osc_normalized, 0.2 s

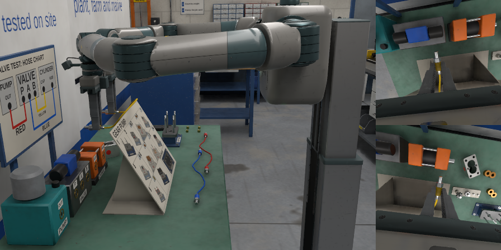R 672 -105 248, 0 0 -100, 0 -100 0, 15. L 672 102 248, 0 0 -100, 0 -100 0, 15. Base. Camera 307 1303 607, 6 -96 -29, -100 -5 -2

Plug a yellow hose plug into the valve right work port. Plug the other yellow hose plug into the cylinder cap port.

[0.003, -0.003, -0.125, 0.000, 0.000, 0.000, 0.99, 0.004, -0.001, -0.120, 0.000, 0.000, 0.000, 1.00, 0.000, 0.000, 0.000]
